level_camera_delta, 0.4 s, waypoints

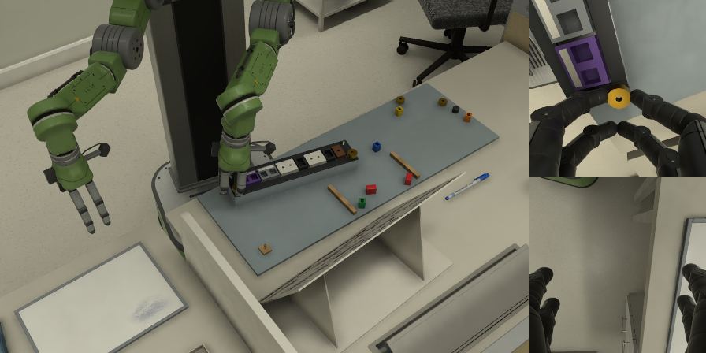R -421 1037 868, 0 100 0, 60 0 -80, 126, tips 18 -74 147, 18 74 147, -18 74 147, -18 -74 147. L -98 1061 935, -14 99 -1, 9 0 -100, 20, tips 19 19 146, 18 -17 147, -18 -7 144, -18 7 144. Base. Camera 1129, -1 74 67, 100 2 0

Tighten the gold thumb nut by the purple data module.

R500500500i500500500m500500500r500500500 L507500488500401500501t500500500i500500499m500499499r500500500 B500500500
